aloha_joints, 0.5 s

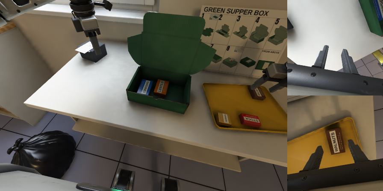R joints 95 58 -110 69 -85 65 -166, 546 -440 54, 20 -1 -98, -6 -100 0, 63. L joints 97 44 -87 78 94 -99 -19, 520 273 181, 0 0 -100, -80 -60 0, 34. Torso joints 359. Base. Camera 115 13 426, 63 11 -77, 17 -99 0
[1.702, 0.775, -1.519, 1.367, 1.634, -1.734, -0.323, 0.31, 1.664, 1.015, -1.919, 1.208, -1.478, 1.138, -2.900, 0.57, 0.359, 0.000, 0.000, 0.000]

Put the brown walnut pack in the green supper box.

[1.701, 0.776, -1.519, 1.367, 1.634, -1.734, -0.324, 0.31, 1.589, 1.003, -1.921, 1.186, -1.479, 1.063, -2.906, 0.57, 0.359, 0.000, 0.000, 0.000]
